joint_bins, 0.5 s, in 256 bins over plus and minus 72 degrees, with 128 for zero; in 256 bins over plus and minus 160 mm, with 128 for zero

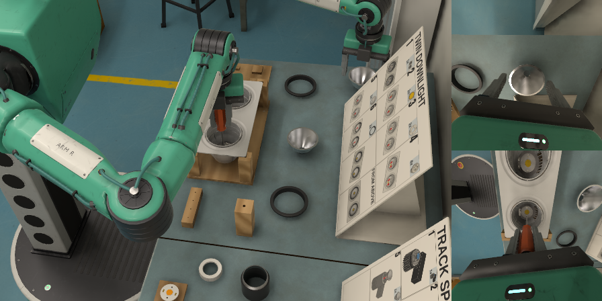R joints 83 28 -78 113 87 -100 -17, 490 -59 944, 0 1 -100, 98 20 0, 25. L joints 81 19 -79 41 -102 89 -79, 807 251 853, 0 0 -100, 98 -17 0, 87. Torso joints 573. Base. Camera 738 -957 1868, -18 65 -74, 98 19 -6

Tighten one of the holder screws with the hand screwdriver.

129 128 129 128 129 127 129 0 128 128 128 128 128 128 128 201 128 128 128 128
